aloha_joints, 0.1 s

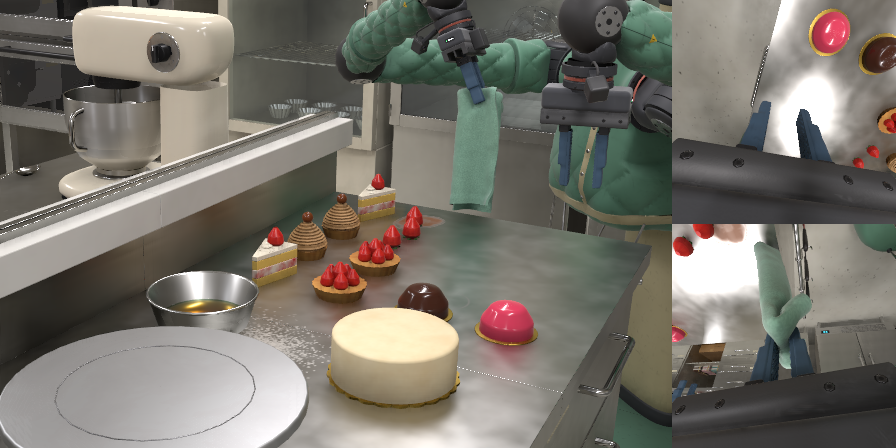R joints 92 3 -67 95 107 -87 -42, 581 314 1098, -24 40 -88, -69 -71 -14, 13. L joints 130 80 -111 85 94 -111 -124, 655 777 1077, -3 2 -100, 78 -62 -3, 32. Torso joints 504. Camera 1343 1829 1402, -30 -90 -31, -95 30 3
[2.275, 1.392, -1.937, 1.485, 1.637, -1.929, -2.167, 0.29, 1.612, 0.053, -1.165, 1.658, 1.866, -1.527, -0.739, 0.12, 0.504]

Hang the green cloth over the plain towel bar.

[2.271, 1.397, -1.940, 1.491, 1.635, -1.922, -2.167, 0.29, 1.573, 0.157, -1.149, 1.742, 1.864, -1.527, -0.770, 0.09, 0.509]
